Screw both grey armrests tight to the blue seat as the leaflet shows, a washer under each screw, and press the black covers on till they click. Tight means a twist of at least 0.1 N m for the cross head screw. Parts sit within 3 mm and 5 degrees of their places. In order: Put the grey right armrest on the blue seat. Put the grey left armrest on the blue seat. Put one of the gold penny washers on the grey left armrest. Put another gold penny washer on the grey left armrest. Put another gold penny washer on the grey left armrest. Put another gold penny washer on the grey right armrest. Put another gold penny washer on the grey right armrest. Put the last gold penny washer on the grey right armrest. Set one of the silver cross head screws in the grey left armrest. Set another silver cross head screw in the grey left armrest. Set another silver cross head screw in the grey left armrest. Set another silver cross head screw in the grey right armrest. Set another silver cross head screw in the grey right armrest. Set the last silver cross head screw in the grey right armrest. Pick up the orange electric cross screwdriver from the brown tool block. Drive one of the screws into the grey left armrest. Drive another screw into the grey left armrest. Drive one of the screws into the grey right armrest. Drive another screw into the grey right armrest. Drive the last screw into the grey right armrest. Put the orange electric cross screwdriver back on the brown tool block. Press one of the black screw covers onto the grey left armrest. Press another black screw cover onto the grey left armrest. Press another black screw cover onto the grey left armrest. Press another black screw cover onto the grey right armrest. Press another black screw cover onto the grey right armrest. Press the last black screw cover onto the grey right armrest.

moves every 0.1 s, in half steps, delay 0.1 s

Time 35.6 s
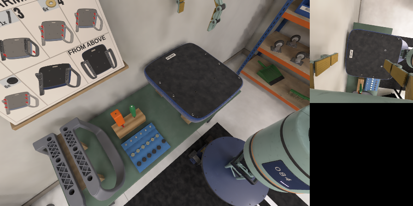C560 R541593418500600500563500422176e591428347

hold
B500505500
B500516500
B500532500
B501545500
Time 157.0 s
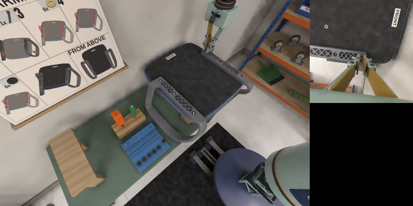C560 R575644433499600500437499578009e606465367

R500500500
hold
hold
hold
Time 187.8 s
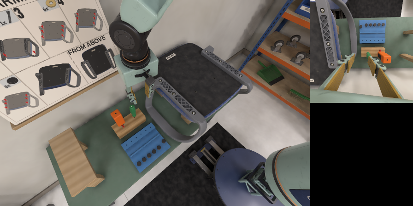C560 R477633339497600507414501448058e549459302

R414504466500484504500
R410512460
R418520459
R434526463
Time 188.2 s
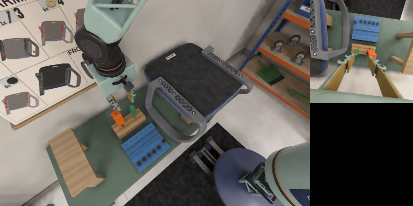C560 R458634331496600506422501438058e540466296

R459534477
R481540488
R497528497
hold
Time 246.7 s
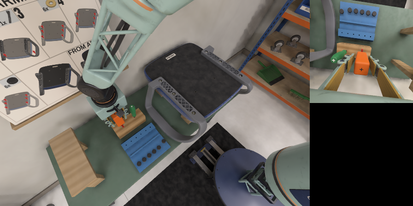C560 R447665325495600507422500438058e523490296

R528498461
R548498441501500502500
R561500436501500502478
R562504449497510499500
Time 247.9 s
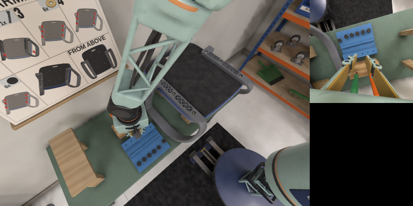C560 R472669309496600506403498476036e527480289

R542518497497536499500
R542516497497538499500
R542516497497538499500
R540516498497538499500
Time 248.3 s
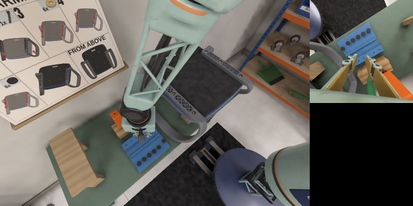C560 R480673308498600505400498503036e528480291

R541516495496536500500
R539514496496536500500
R541514495497538499500
R539516496497538499500
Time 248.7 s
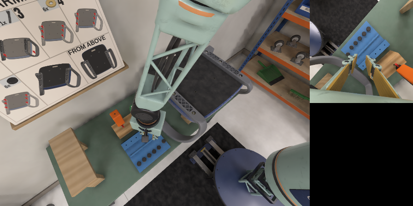C560 R489676308498600503405498531036e528481293

R541516495497536499500
R540516498497536499500
R538516498497538499500
R530514499497538499500
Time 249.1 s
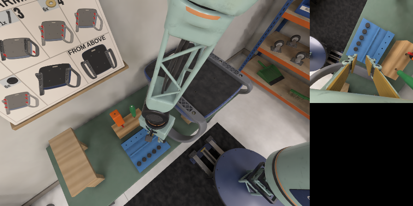C560 R498679307499600502417498556036e528481295

R525514497497536499500
R525524497497528499500
R529538497497520499500
R523548500
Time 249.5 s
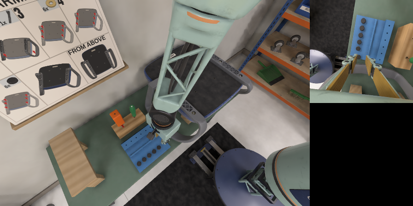C560 R503683306499600500434499575036e528483298

R513546499
R504528500
R501508502
hold
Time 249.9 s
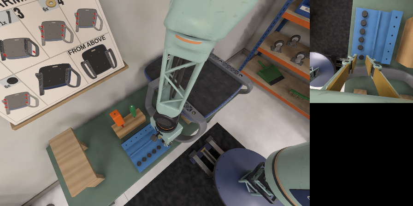C560 R507692306500600500437500578036e524491300

hold
R502512499
R504524499
R502526499
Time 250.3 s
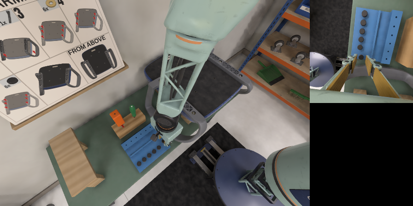C560 R507692307500600500437500578036e524492300

R499516498
R499508498
hold
hold
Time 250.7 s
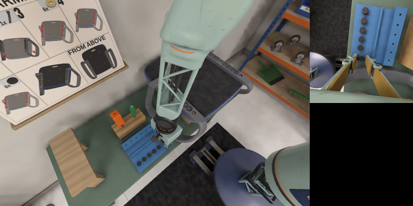C560 R507697306500600500437500578036e522495301

hold
R500500500500500500478
hold
hold
hold
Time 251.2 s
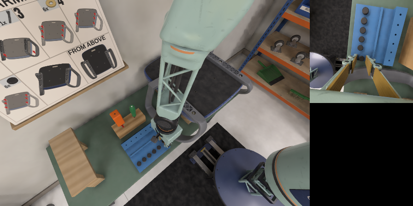C560 R507697306500600500437500578036e522495301

hold
hold
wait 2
R500494500
R500484500
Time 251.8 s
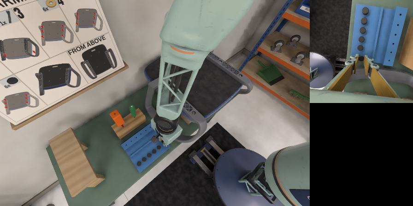C560 R507697306500600500437500578022e522495301

R499464503
R499446509
R497426527
R496414546
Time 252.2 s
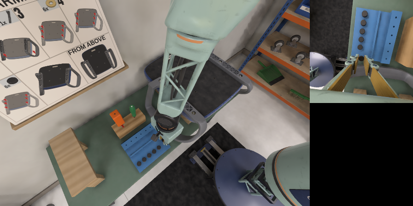C560 R507690307499600500437499578022e525489300

R495408560
R492408563
R493408565
R495406564
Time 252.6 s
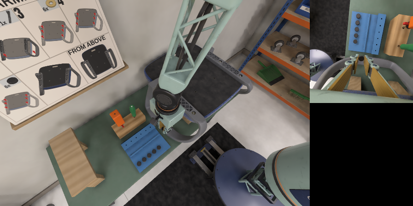C560 R506671318499600499437500578022e538473305

R495406564
R493406567
R495412570
R494420579
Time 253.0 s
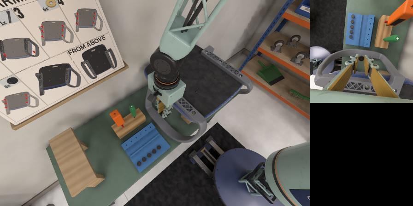C560 R505651332499600499437500578022e551460309

R494436590
R492456602
R493478610
R492496612
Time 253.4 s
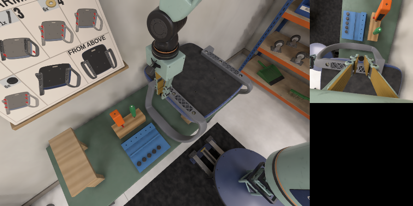C560 R504636350500600499437501578022e560455315

R492508604
R494516586
R498526556
R498532529
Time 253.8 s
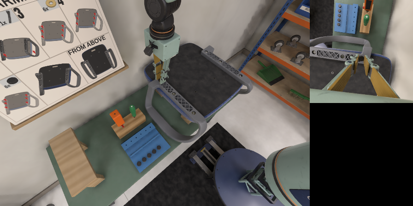C560 R502637371500600498437502578022e561461327

R499524509
hold
hold
R500502500
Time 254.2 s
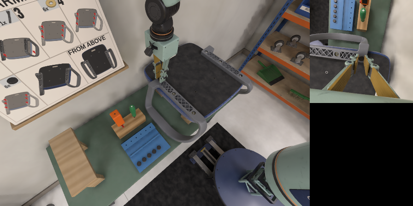C560 R502641375500600500437500578022e560464330

hold
hold
R500506500
R499510498
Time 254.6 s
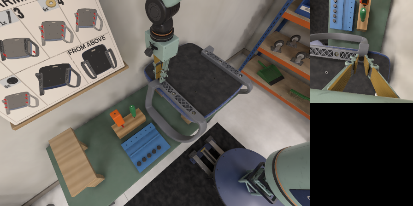C560 R502641375500600500437500578022e560464330

R499512498
R500510500
R500508500
R500510500
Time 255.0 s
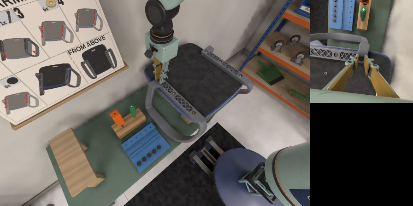C560 R502643375500600500437500578022e559466330

R500512500
R500514500
R498514501
R497516499
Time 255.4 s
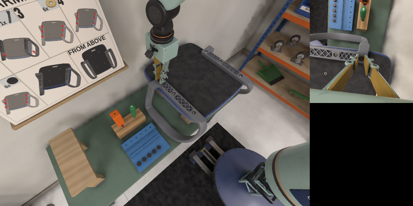C560 R502644375500600500437500578022e559466331

hold
hold
R498510501
R498504501501500502515
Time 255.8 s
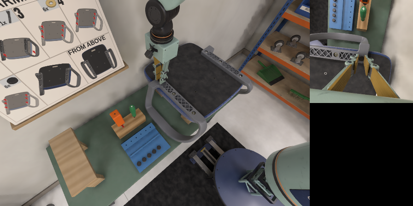C560 R502644375500600500437500578022e559466330

R498504501501500502513
hold
hold
hold
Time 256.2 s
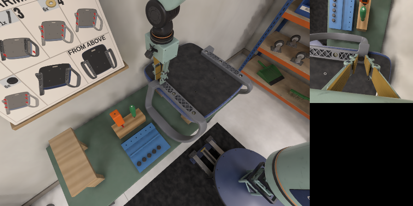C560 R502644375500600500437500578034e559466330

hold
R501500497
R502484493
R501470485
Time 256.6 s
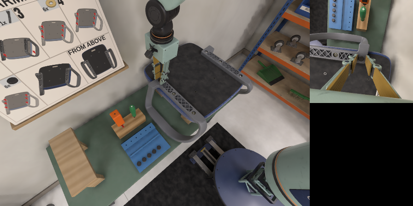C560 R502643375500600500437500578036e559466330

R501468463
R502482439
R507490416
R508494403
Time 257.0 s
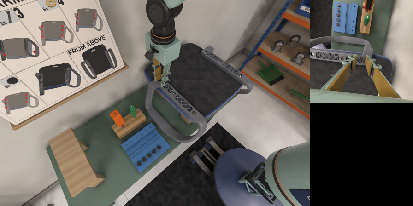C560 R502638365499600500437499578036e561460325

R505502395
R503516396
R499534402
R497548407
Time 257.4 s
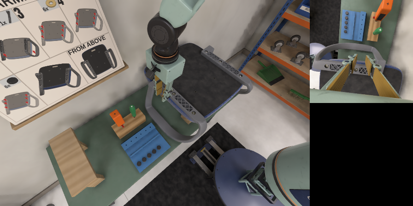C560 R504640343499600501437498578036e558455313

R495564414
R494572423
R494578427
R494578427
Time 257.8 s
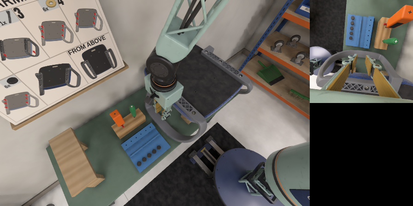C560 R502654326500600501437499578036e548460305

R494578427
R496578427
R494578427
R494576429
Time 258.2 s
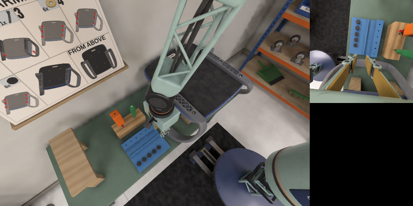C560 R501671310500600501437500578036e536472298

R494578438
R495576448
R496566467
R499550485
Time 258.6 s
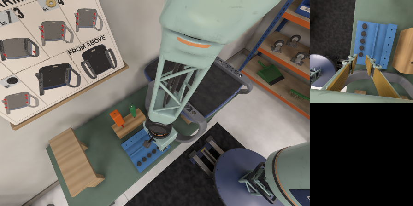C560 R500687298500600501437500578036e524485291

R500528496
hold
hold
hold
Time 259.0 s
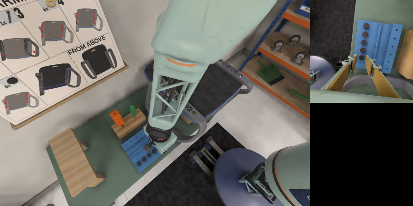C560 R500692297500600500437500578036e521492291

R500510504
R500520504
R501524504
R500518500
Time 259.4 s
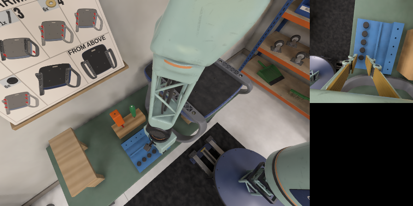C560 R500695297500600500437500578036e520493292

R500510500
hold
hold
hold
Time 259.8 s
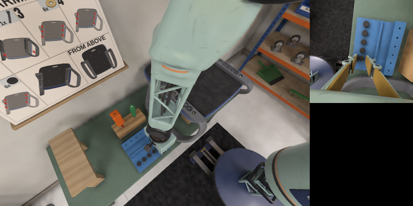C560 R500697297500600500437500578036e519496292

R500500500500502500478
hold
R500500500500500500500
hold
hold
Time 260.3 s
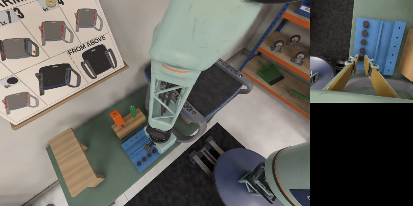C560 R500696297499600500438500578023e519496292

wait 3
R500494500
R500484500
R501468502
R500452506
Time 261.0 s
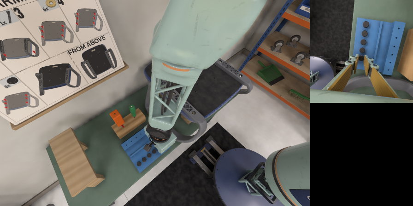C560 R500695297499600500438500578022e520494292

R506434521
R512422538
R517416549
R518414553
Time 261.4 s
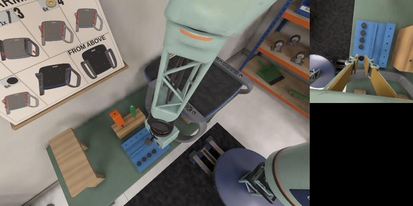C560 R501682302499600500438499578022e527482294

R520416557
R520416559
R520416559
R520414559
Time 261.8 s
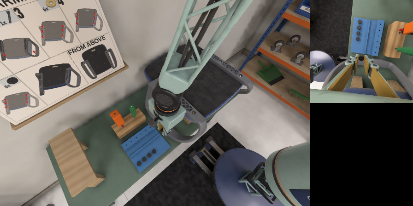C560 R505664313498600500438499578022e540467300

R520414557
R520416557
R522424564
R524436574
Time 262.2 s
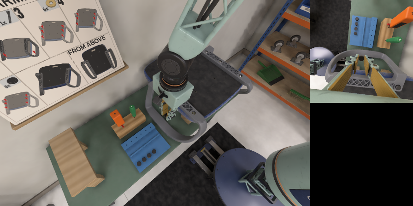C560 R510645326498600500438499578022e555454304

R528462586
R530486589
R528504584
R525512570
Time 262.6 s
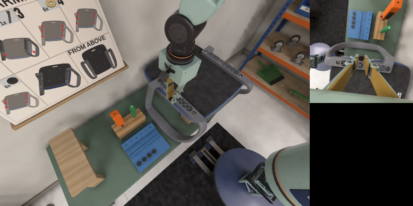C560 R516636343499600499438500578022e565449312

R517524545
R509532522
R501524508
hold
